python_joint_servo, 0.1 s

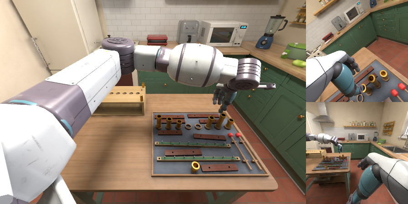R joints 13 58 64 111 116 -101 3, 401 -551 1152, -7 55 -83, 92 35 15, 119, tips 21 -13 152, 30 130 154, 6 130 155. L joints 122 35 -95 102 55 -92 99, 806 113 972, -1 0 -100, -85 -53 1, 44, tips 22 -25 153, 34 -90 154, 9 -91 155. Torso joints 411. Base. Head 40 38. Camera 211 56 1375, 60 51 -61, 65 -76 0
right.servo_j([0.228, 1.005, 1.113, 1.944, 2.023, -1.770, 0.051])
right.gripper.move(0.119)
right.move_thumb(0.021, -0.013, 0.152)
right.move_index(0.030, 0.130, 0.154)
right.move_middle(0.006, 0.130, 0.155)
left.servo_j([2.128, 0.615, -1.665, 1.777, 0.962, -1.604, 1.734])
left.gripper.move(0.044)
left.move_thumb(0.022, -0.025, 0.153)
left.move_index(0.034, -0.090, 0.154)
left.move_middle(0.009, -0.091, 0.155)
torso.move(0.411)
base.move(0.000, 0.000, 0.000)
head.move(0.705, 0.662)

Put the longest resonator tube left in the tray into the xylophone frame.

right.servo_j([0.230, 1.006, 1.117, 1.945, 2.026, -1.769, 0.055])
left.servo_j([2.112, 0.547, -1.681, 1.715, 0.942, -1.584, 1.757])
left.gripper.move(0.045)
left.move_middle(0.009, -0.091, 0.154)
torso.move(0.409)
